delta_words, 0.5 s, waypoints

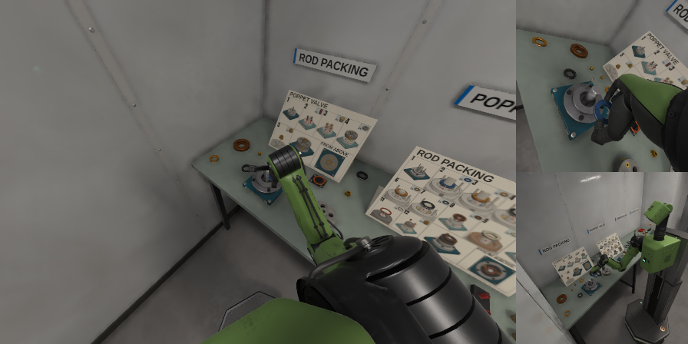R 60 505 412, 0 100 0, 8 0 100, 27, tips 16 19 107, 17 77 108, 6 45 63, -10 43 55. Base. Head -26 49. Camera 641, 0 75 66, 100 0 0

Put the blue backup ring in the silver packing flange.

R right 1 up 1 near 1 tipaway 0 close 15t500519493i502481493m500499501r500500500 B577498467
